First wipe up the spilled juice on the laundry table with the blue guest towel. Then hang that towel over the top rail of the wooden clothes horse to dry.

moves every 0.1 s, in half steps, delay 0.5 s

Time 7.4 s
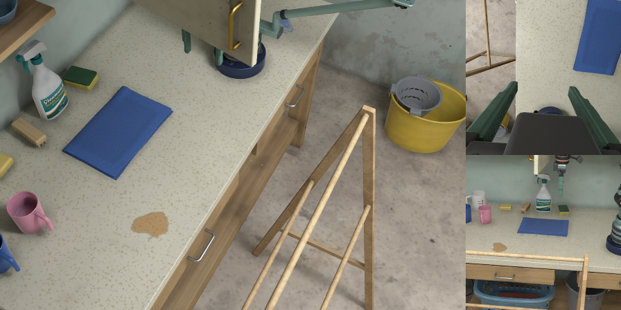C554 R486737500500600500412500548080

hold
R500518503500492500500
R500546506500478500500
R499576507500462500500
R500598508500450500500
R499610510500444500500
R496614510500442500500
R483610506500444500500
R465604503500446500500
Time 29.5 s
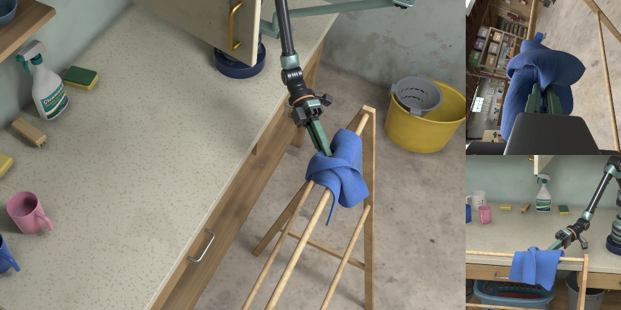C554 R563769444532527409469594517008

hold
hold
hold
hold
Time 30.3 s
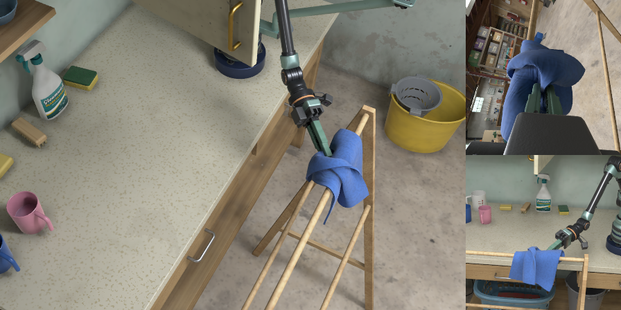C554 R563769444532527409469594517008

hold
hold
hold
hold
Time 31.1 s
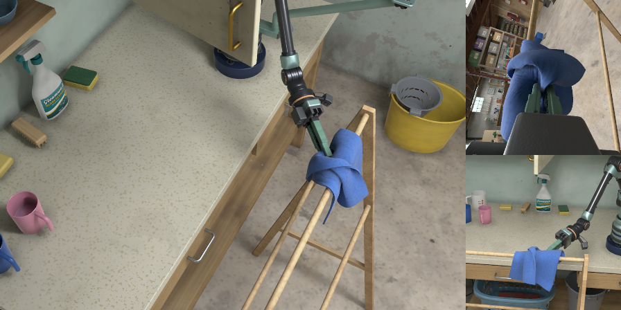C554 R563769444532527409469594517008

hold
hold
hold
R500500500500500500528
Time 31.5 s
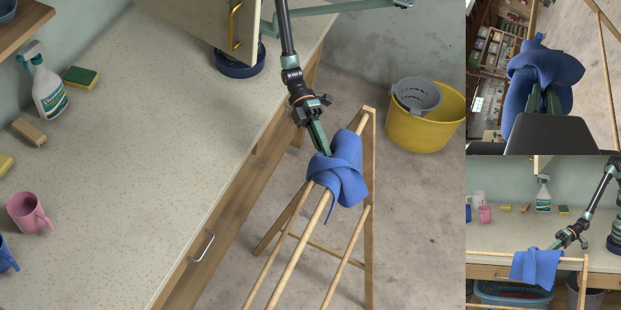C554 R563769444532527409469594517008

hold
hold
hold
R499500507
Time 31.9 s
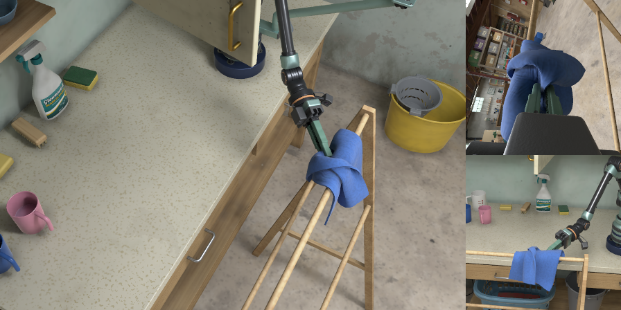C554 R563769444532527409469594517008

R492502520
R487504534504500501500
R483506547506500503500
R479502555509500503500
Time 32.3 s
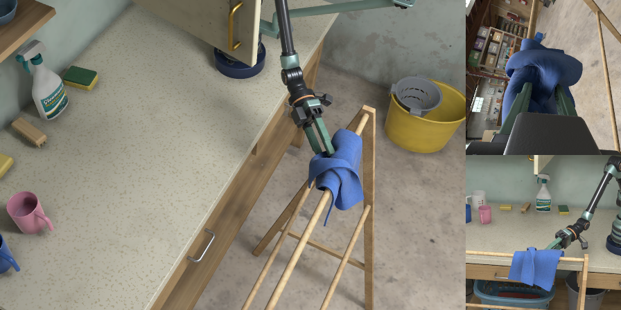C554 R563769444532527409469594517036

R479492555510500504500
R481480550514500505500
R485468543519500506500
R486460539520500508540
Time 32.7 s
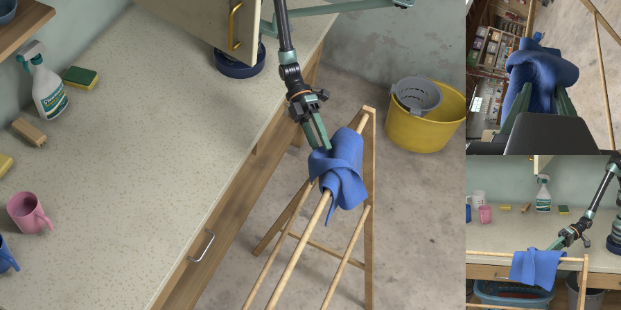C554 R561769451532529410468593519036

R487456534520500508540
R488460530519500506533
R491466524516500506500
R494480516510500504500
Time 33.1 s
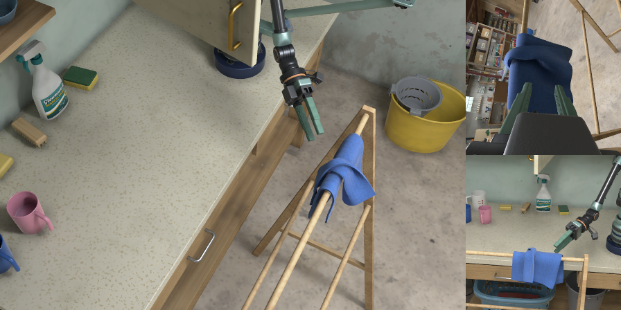C554 R557765462531539413465589528036

hold
hold
hold
hold
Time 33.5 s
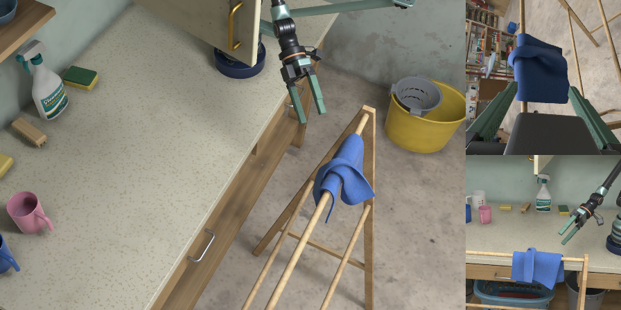C554 R554757469529552420461583540080

hold
hold
hold
hold
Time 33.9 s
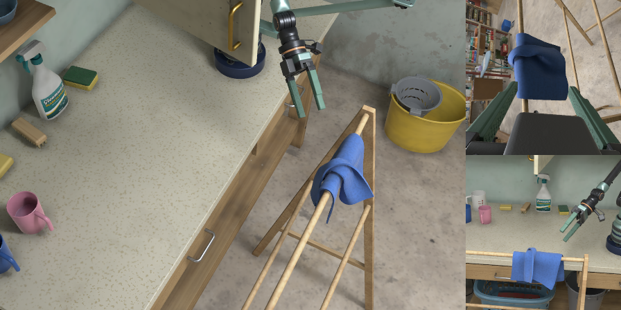C554 R554756470528554421460582541080

hold
hold
hold
hold
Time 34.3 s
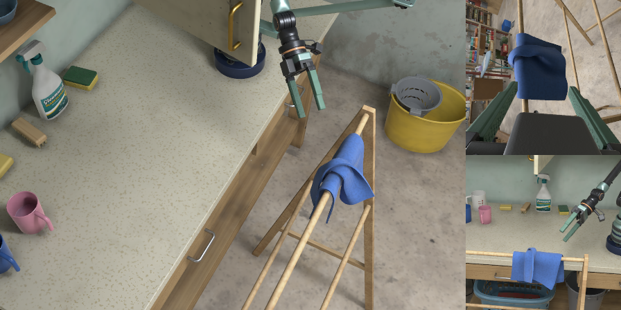C554 R554756470528554421460582541080

hold
hold
hold
hold
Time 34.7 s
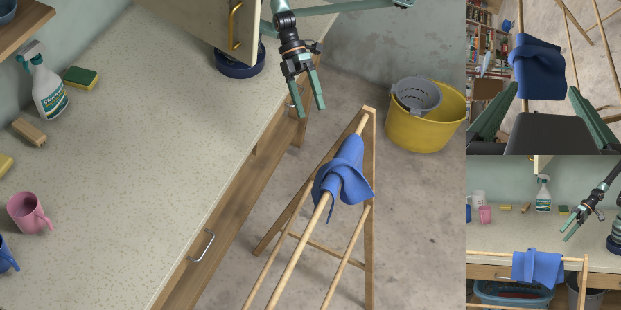C554 R554756470528554421460582541080

hold
hold
hold
hold
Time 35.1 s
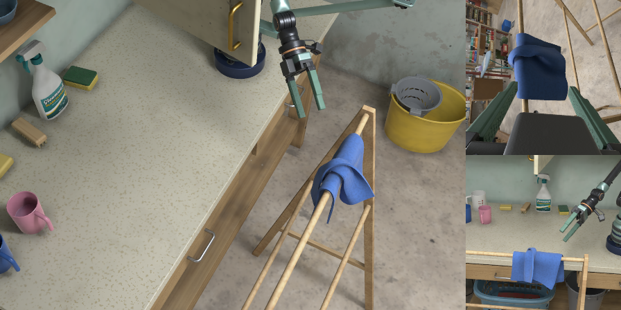C554 R554756470528554421460582541080

hold
hold
hold
hold
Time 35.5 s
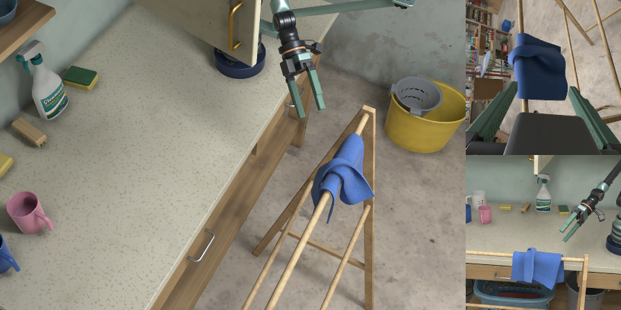C554 R554756470528554421460582541080

hold
hold
hold
hold
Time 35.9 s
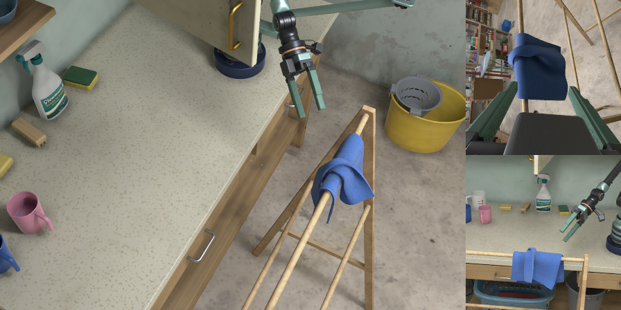C554 R554756470528554421460582541080

hold
hold
hold
hold
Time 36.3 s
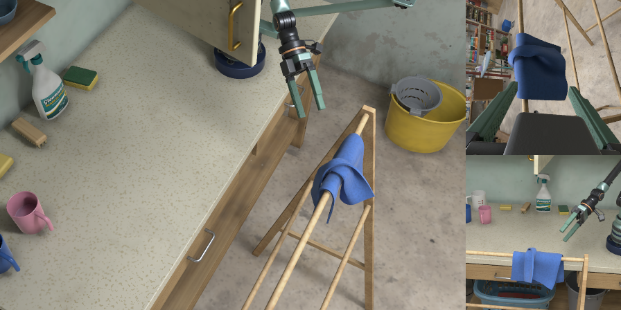C554 R554756470528554421460582541080

hold
hold
hold
hold
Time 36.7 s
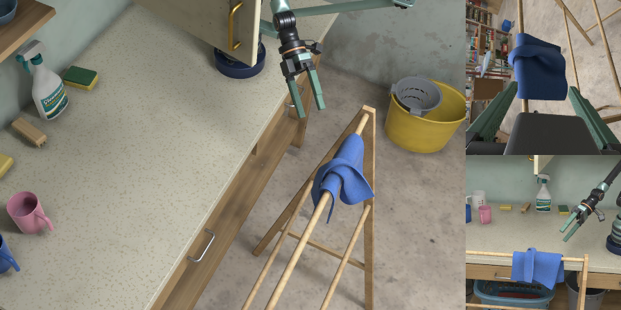C554 R554756470528554421460582541080

done
